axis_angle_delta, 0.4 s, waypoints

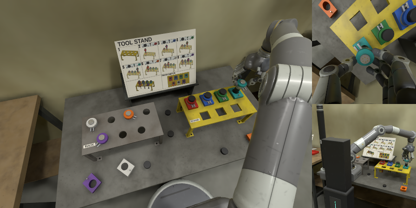R 612 -453 237, 0 3 -100, 66 75 3, 42, tips 0 -31 176, 30 30 178, 0 34 178, -30 19 175. Base. Camera 222 151 839, 52 -14 -84, -27 -96 0

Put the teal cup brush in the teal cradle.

position: -0.1 0.0 -0.8; rotation: 0.97 -0.04 -0.22 0.1; gripper: 2.7; thumb: 0.0 1.8 -0.5; index: 0.0 -1.2 -0.4; middle: 0.0 -1.8 -0.5; ring: 0.0 0.1 0.0
base: 0.0 0.0 0.0
